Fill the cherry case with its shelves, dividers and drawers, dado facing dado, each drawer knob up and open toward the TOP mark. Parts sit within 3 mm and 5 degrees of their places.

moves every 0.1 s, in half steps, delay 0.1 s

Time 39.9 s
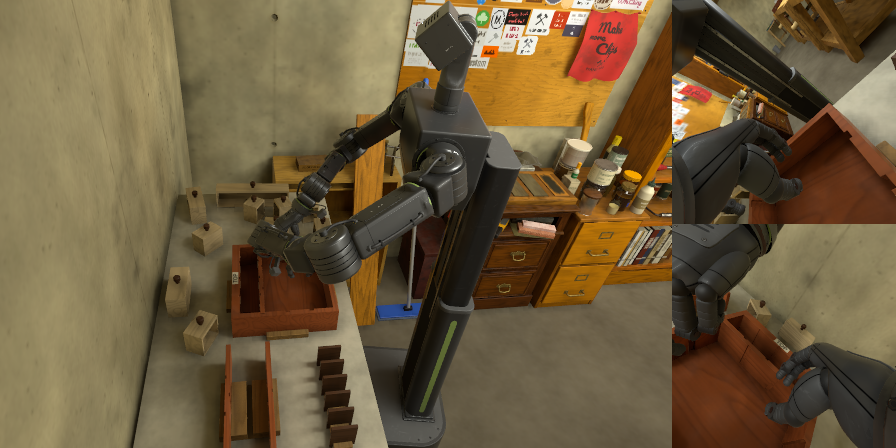C538 R478732516505599485406499465030t513518605i520561605m506560605r491534555l482533550e524689602 L490731487497598520406504466030t513482605i520439606m505439605r492466556l482467550e508654423

hold
hold
hold
hold
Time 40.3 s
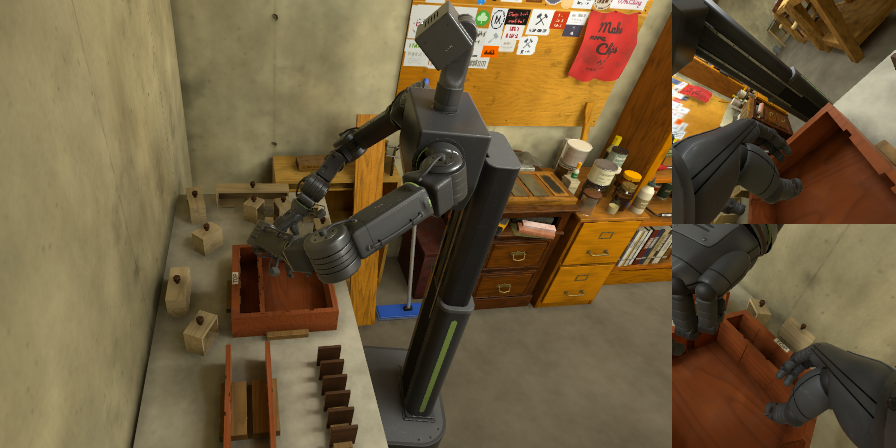C538 R477732516505599485406500465030t513518605i520561605m506560605r491534555l482533550e524689602 L489732487497598520406504466030t513482605i520439606m505439605r492466556l482467550e508654424

hold
hold
L495498504500496500500
L486498510499488502500e501512504
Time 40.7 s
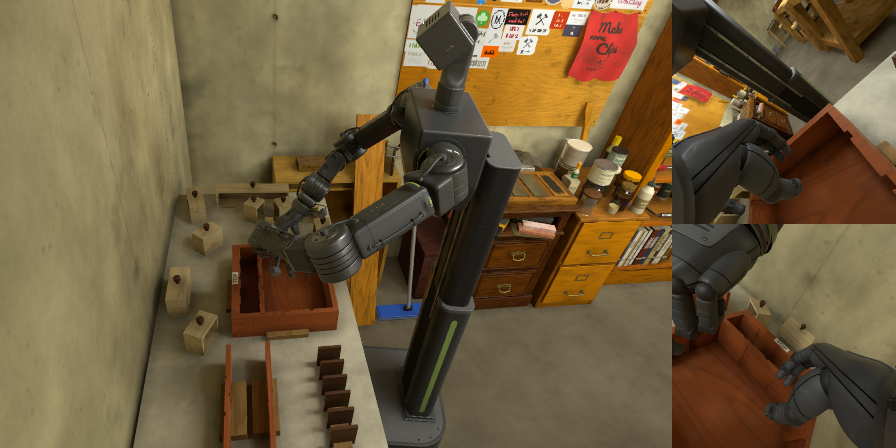C538 R477732516505599485406499465030t513518605i520561605m506560605r491534555l482533550e524689602 L490732487497598519406504465030t513482605i520439606m505439605r492466556l482467550e508654423

L474496516497478505500e505520503
L458492521496466507500e511530501
L444488523494454508500e515538502
L429484521494440508500e520548502
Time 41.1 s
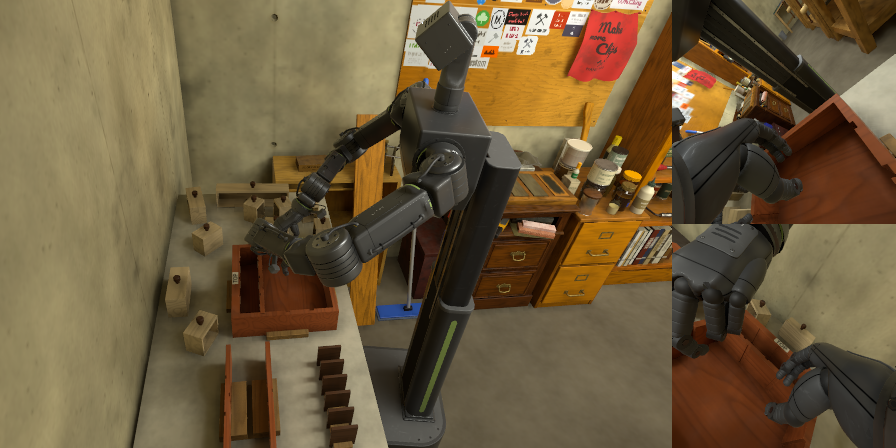C538 R477732516505599485406500465030t513518605i520561605m506560605r491534555l482533550e524689602 L484731490492598517412501453030t513482605i520439606m505439605r492466556l482467550e509657424

L416480513495426506500e525552501
L405478497499410504500e532556497
L396476475500396500500e540558494
L392478447503384495500e548560492
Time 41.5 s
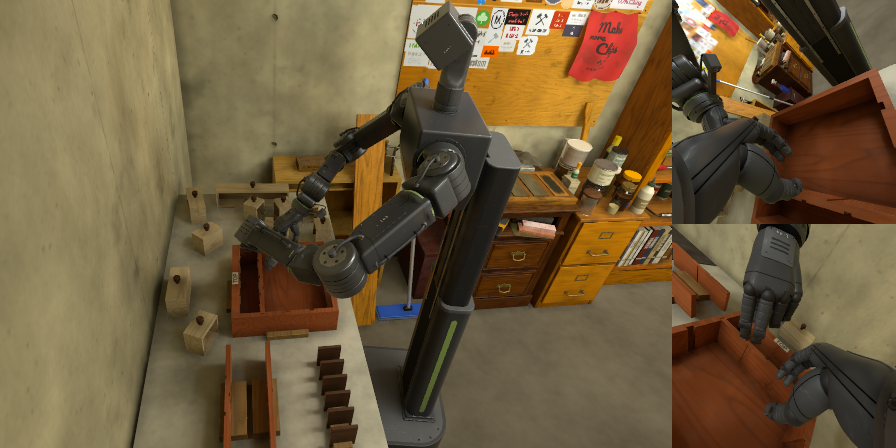C538 R477732516505599485406500465030t513518605i520561605m506560605r491534555l482533550e524689602 L470728491484598509439497420030t513482605i520439606m505439605r492466556l482467550e513665424

L394480417505374490500e553560490
L400488384510368484500e559558488
L413494351513362481500e565554487
L432504322516360478500e571550485
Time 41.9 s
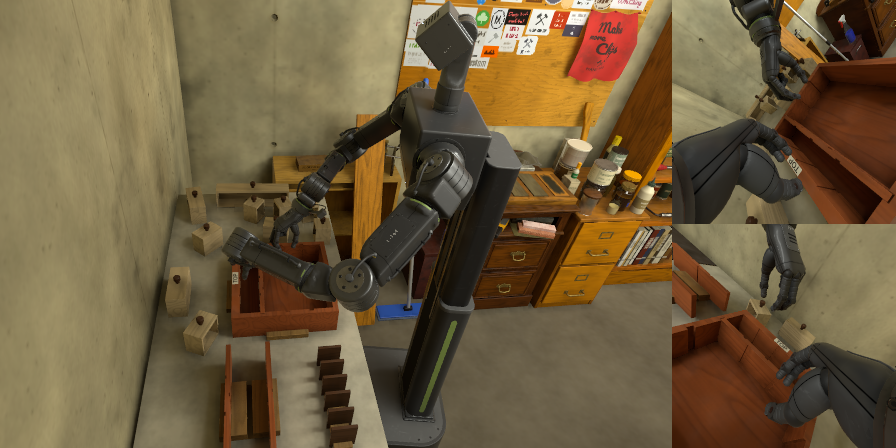C538 R477732516505599485406500465030t513518605i520561605m506560605r491534555l482533550e524689602 L452725477488599502507502400030t513482605i520439606m505439605r492466556l482467550e521674422

L453510301518360478500e573546484
L476518288518362478500e573540484
L499520283519370480500e571534485
L521522287518378482500e569528486
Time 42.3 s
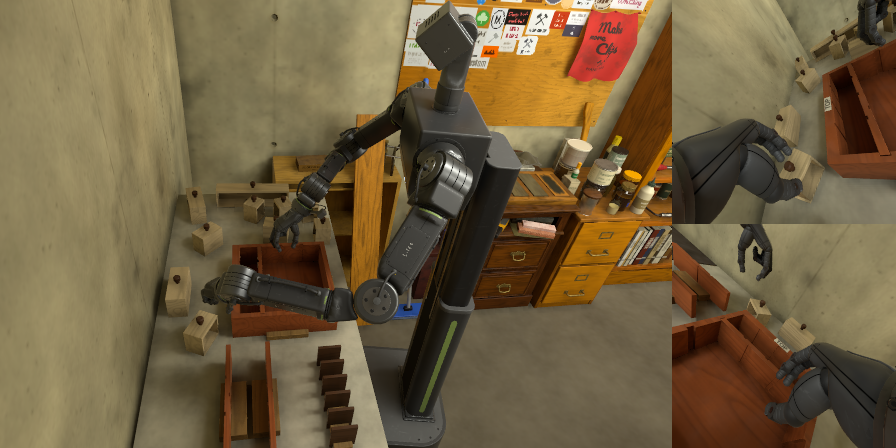C538 R477732516505599485406500465030t513518605i520561605m506560605r491534555l482533550e524689602 L444727445499600508577506436030t513482605i520439606m505439605r492466556l482467550e533682419

L537522299515390487500e563522487
L546520321512404490500e555516490
L549516350510422493500e545510491
L544510384507438496500e536508493
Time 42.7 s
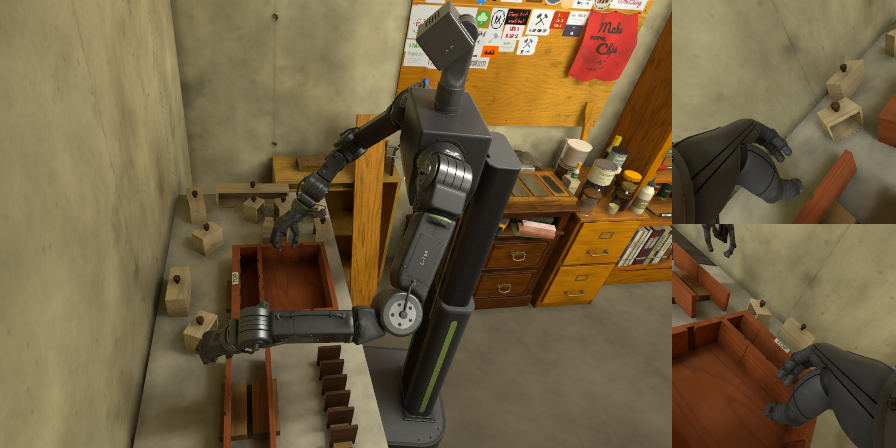C538 R477732516505599485406500465030t513518605i520561605m506560605r491534555l482533550e524689602 L449731413500598518600502493030t513482605i520439606m505439605r492466556l482467550e544686417

L534506419503458497500e524504495
L522502454501476498500
hold
hold
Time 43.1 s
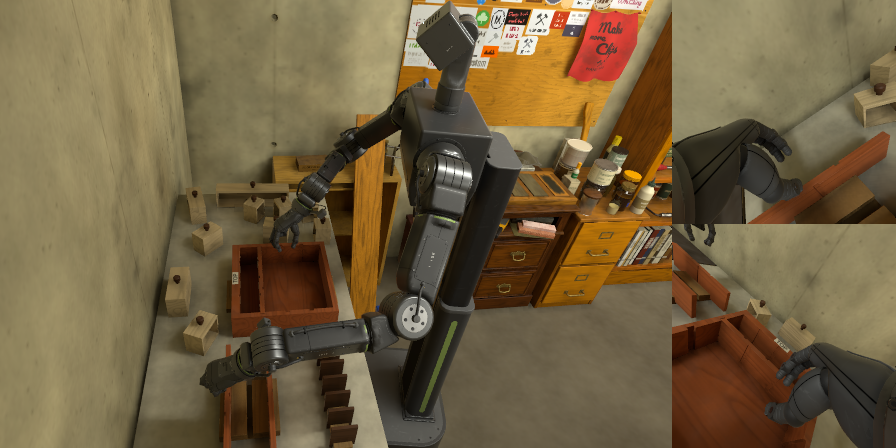C538 R477732516505599485406500465030t513518605i520561605m506560605r491534555l482533550e524689602 L454732399497598521599499516030t513482605i520439606m505439605r492466556l482467550e549687416

L502498501498498501500
hold
hold
R496474520496506499500 L503526503
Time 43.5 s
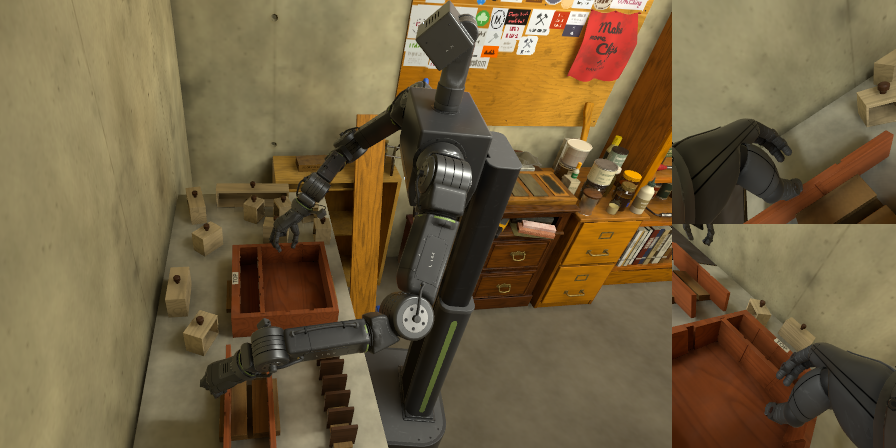C538 R477732516505599485406500465030t513518605i520561605m506560605r491534555l482533550e524689602 L454732399497598521598500518030t513482605i520439606m505439605r492466556l482467550e549687416

R489448539493514498500 L503556503
R481418560489522497500 L503572503
R479406569486526496500 L504566505
R482414564487522498500 L503544503
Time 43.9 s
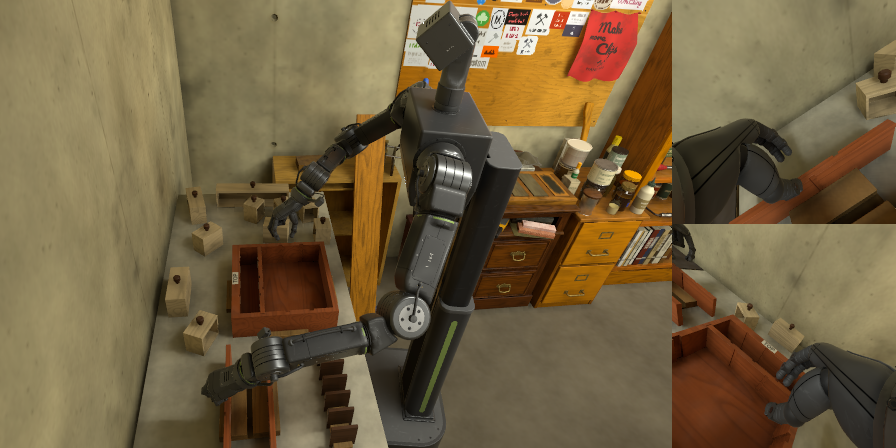C538 R475723522505598480404499473030t513518605i520561605m506560605r491534555l482533550e525687606 L454741399497598521598499518030t513482605i520439606m505439605r492466556l482467550e548689418

R486434550489518497500
R492460530 L502506501
hold
hold
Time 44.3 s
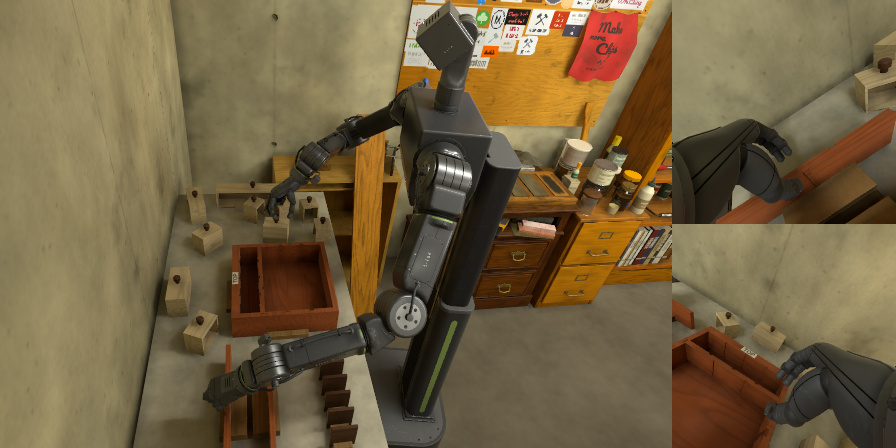C538 R472713530504596474401499483030t513518605i520561605m506560605r491534555l482533550e526683613 L454745399497598521598500518030t513482605i520439606m505439605r492466556l482467550e547690420

hold
hold
L501512504
L499528504
L499540504
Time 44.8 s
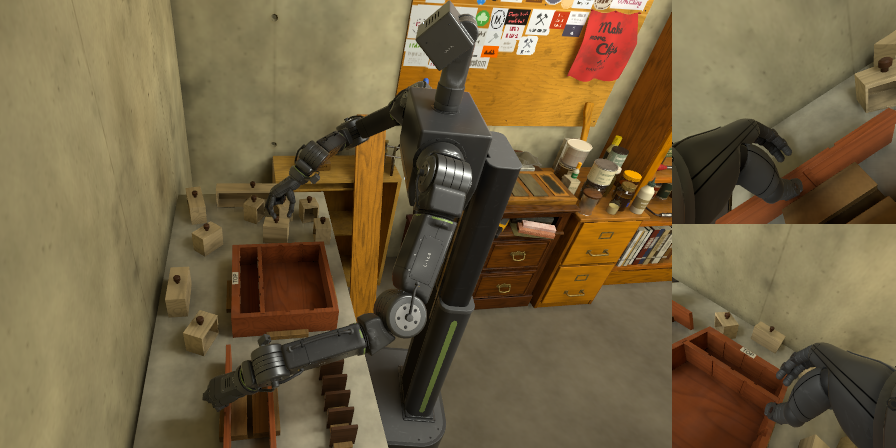C538 R472712530504596474401500483030t513518605i520561605m506560605r491534555l482533550e526682614 L454745399497598520598500518030t513482605i520439606m505439605r492466556l482467550e547690420

L499542502
L501538502
L501534502
L502522501
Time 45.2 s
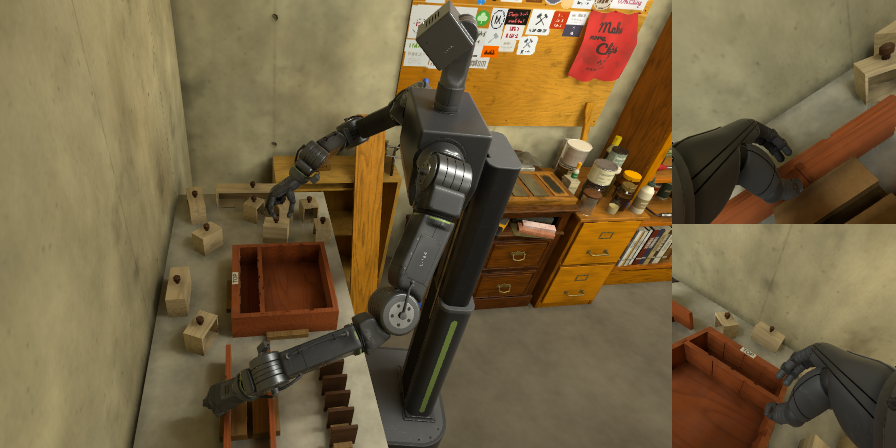C538 R472712530504596474401500483030t513518605i520561605m506560605r491534555l482533550e526682614 L453753400497598521598499518030t513482605i520439606m505439605r492466556l482467550e544691422

hold
L503502503
Lt500497500i500504500m500503500
L503500503500502500500t500495500i500506500m500505500
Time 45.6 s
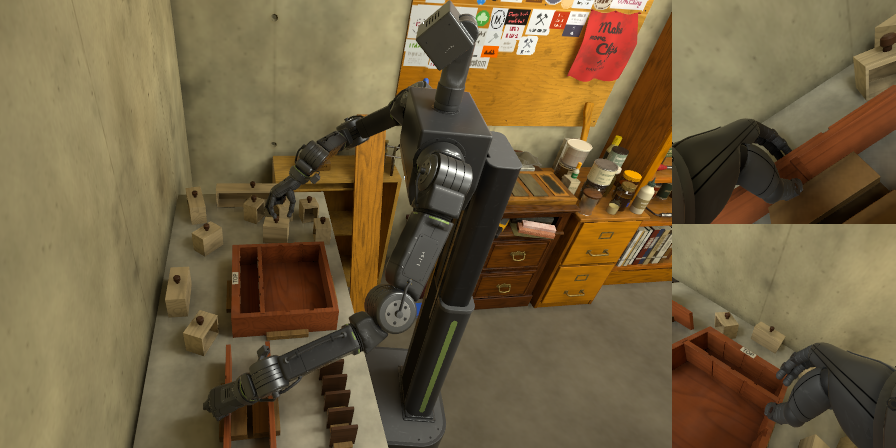C538 R472712530504596474401499483030t513518605i520561605m506560605r491534555l482533550e526682614 L453755399497598520598500518030t513482605i520439606m505439605r492466555l482467550e542691423

Lt500495500i500506500m500505500
Lt500495500i500506500m500505500
Lt500496500i500506500m500505500
Lt500496500i500506500m500505500
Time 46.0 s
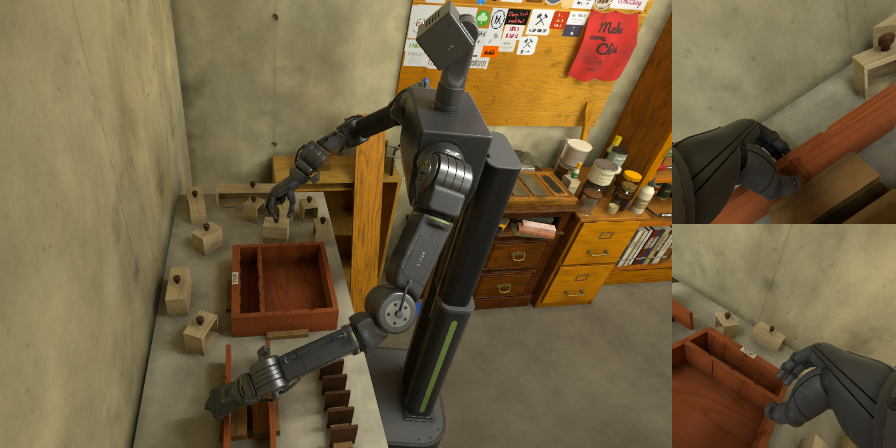C538 R472712530504596474401500483030t513518605i520561605m506560605r491534555l482533550e526682614 L453755399497598520599500517019t513477605i520446606m505445605r492466555l482467550e542691423

Lt500501500i500506500m500505500
Lt500501500i500507500m500505500
Li500507500m500505500
Li500504499m500505500
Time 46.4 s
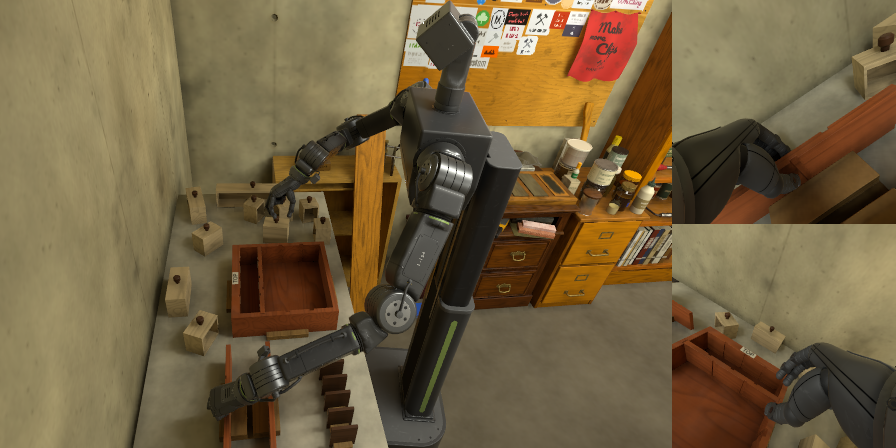C538 R472712530504596474401500483030t513518605i520561605m506560605r491534555l482533550e526682614 L453755400497598520599500517012t513476605i520453606m505451605r492466555l482467550e542691423

Li500502499m500505500
L503490503t500493498i499506498m500502498
L505478503t501485496i498507497m500503497r500500498l500500498
L502462501t502478493i498509496m500505496
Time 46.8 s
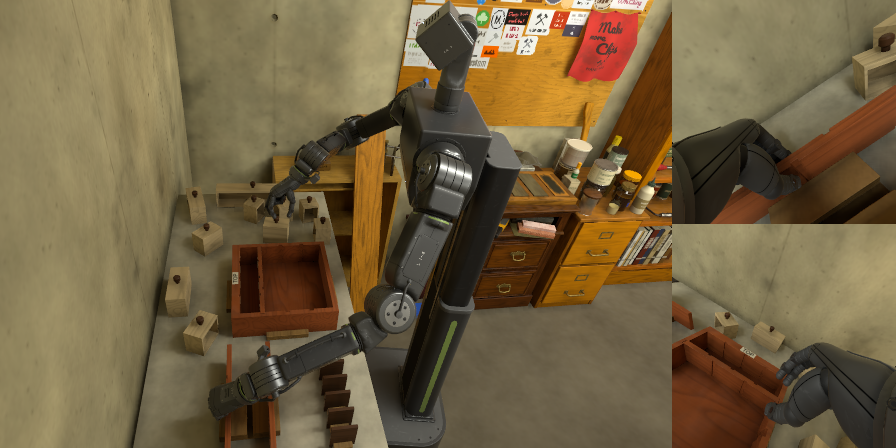C538 R472712530504596474401500483030t513518605i520561605m506560605r491534555l482533550e526682614 L453755400497598520599500517009t512478605i520457606m505456606r492466556l482467550e542691423

L502444501
L502422501r500500498l501500498
L502404501m499504498r500500498
L502398501r500500498l501500498
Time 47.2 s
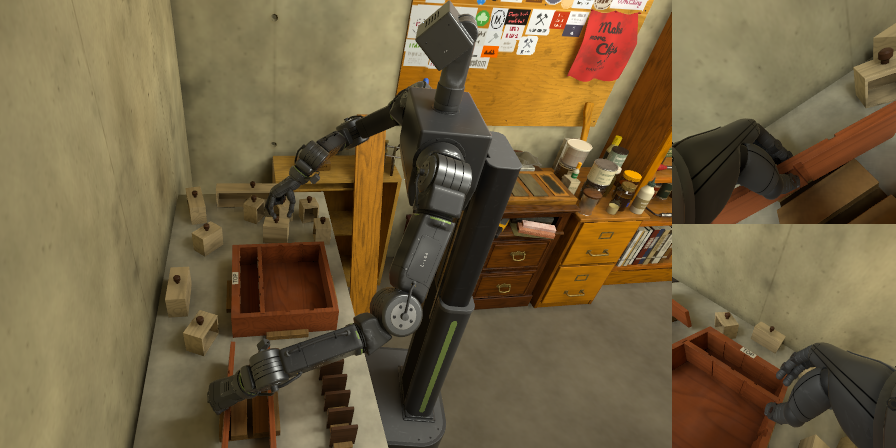C538 R472712530504596474401500483030t513518605i520561605m506560605r491534555l482533550e526682614 L453748400497598520599500517007t512477605i521458605m506456604r492466553l482467548e546690421

L502404501
L502420501t507479494i497506498m499507497r500500498l500500498
L503438503
L503460503
